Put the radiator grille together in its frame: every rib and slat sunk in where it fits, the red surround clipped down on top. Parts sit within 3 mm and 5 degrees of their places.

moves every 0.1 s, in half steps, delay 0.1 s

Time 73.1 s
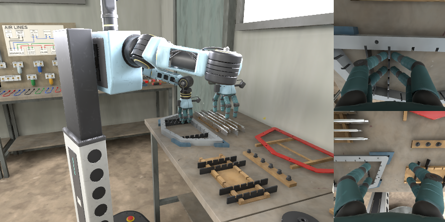C516 R562573495500600500531500405079t519453631i519549631m481549631r481451632e540517422 L525608568499600502532502405006t519511630i519489631m481488631r481510631e457534596

Rt500512500i500489500m500489500r500510500 L496498501t500501501r500503500
Rt500512500i500489500m500489500r500511500 Lt500502501
Rt500512500i500488500m500488500r500511500 Li500499500
Rt500513500i500488500m500488500r500512500
Rt500512500i500487500m500487500r500513500
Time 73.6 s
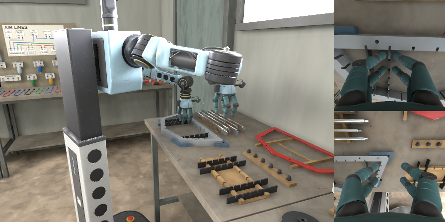C516 R562573495500600500531500405042t519473631i519531632m481531632r481467632e540517421 L525608568499600502532502405012t519514631i519486631m481486631r481514631e457534596

Rt500506499i500487499m500487499r500514499
Rt500503499i500496499m500496499r500505499
Rt500510496i500487495m500487495r500514495
Rt500502500i500496499m500496499r500505499
Rt500506498i500488496m500488496r500513496
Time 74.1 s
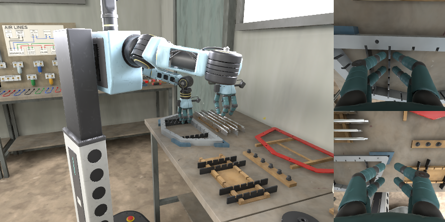C516 R562573495500600500531500405014t519486630i519516630m481516630r481483630e540517422 L525608568499600502532502405012t519514631i519486631m481486631r481514631e457534596

Rt500496502i500502502m500502502r500498502
Rt500502500i500497500m500497500r500503500
R497500497t500496502i500505503m500505503r500495503 L498494500
R493506486 L498474500
R491514471r500496501 L495450503
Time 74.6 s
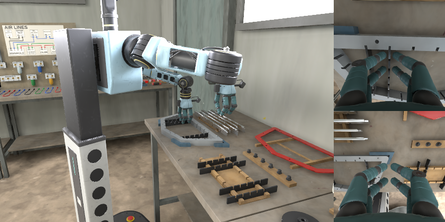C516 R562573495500600500531500405006t519488630i519511630m481511630r481489630e540517421 L525608568499600502532502405012t519514631i519486631m481486631r481514631e457534596

R488520458 L485430513500498500500
R485520453r500499500 L469424525500496502500
R485520451 L449436541498492501500
R485520453 L434452554498490501500
R485522451 L425464564498488500500
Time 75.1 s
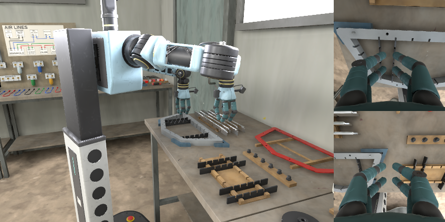C516 R560577487500600500531500405012t519486631i519514631m481514631r481485631e535512414 L522595571499600502533502406012t519514631i519486631m481486631r481514631e452528604

R485522451 L422470566500488500500
R485522449 L422472568500488502500
R485522451 L422474566500488502500
R487522452 L420474567500486502500
R487520452 L420474567500486502500
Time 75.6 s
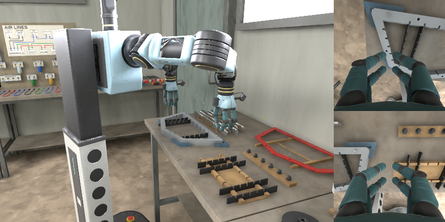C516 R557583474500600500531500405012t519486631i519514631m481514631r481485631e528505408 L504587586500600501542501409012t519514631i519486631m481486631r481514631e433524616

R485520451 L420474567500488502500
R485520451 L422474566500488502500
R485522451 L422474566498488501500
R486524454 L422474568498488500500
R488524456 L420474567500488500500
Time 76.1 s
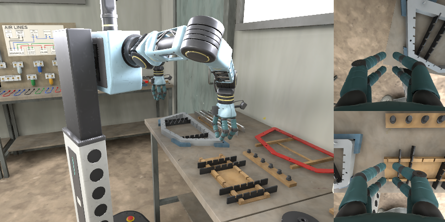C516 R555588464500600500532500405012t519486631i519514631m481514631r481485631e522498404 L488581600500600501550501414012t519514631i519486631m481486631r481514631e412519621

R487526460e485492492 L421474565500486500500
R490528467 L423474564500488502500
R494530474 L428476561500488502500
R495532485 L441480550500490502500
R498530493 L456486537500492500500
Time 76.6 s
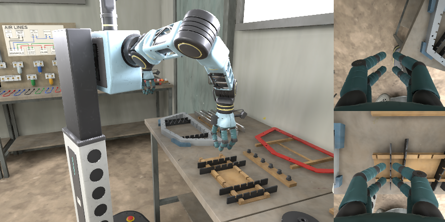C516 R552594455500600500531500405012t519486631i519514631m481514631r481485631e519495402 L470575615500600500558500419012t519514631i519486631m481486631r481514631e392514619

R497520497 L474492521
L487496509
R498502500
hold
hold
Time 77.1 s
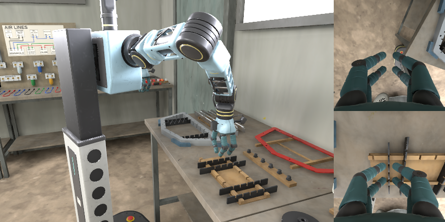C516 R552599454500600500531500405012t519486631i519514631m481514631r481485631e521497403 L463573621500600500562500421012t519514631i519486631m481486631r481514631e386512617

hold
hold
R500498500
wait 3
R486514497
R475530494
R475542494
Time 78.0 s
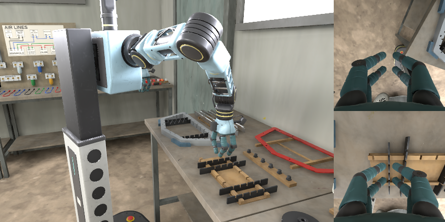C516 R551601454500600500531500405012t519486631i519514631m481514631r481485631e521497403 L463573621500600500562500421012t519514631i519486631m481486631r481514631e386512617

R484540496
R492528498
hold
hold
hold
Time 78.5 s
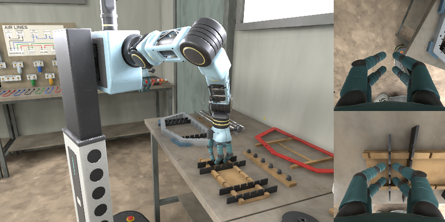C516 R549607453500600500531500405012t519486631i519514631m481514631r481485631e523500404 L463573621500600500562500421012t519514631i519486631m481486631r481514631e386512617

Rt500505500i500495500m500495500r500505500
hold
Rt500506500i500494500m500494500r500505500
Rt500506500i500494500m500494500r500505500
R498494500t500506500i500494500m500494500r500505500
R498474500t500502499i500498499m500498499r500501499
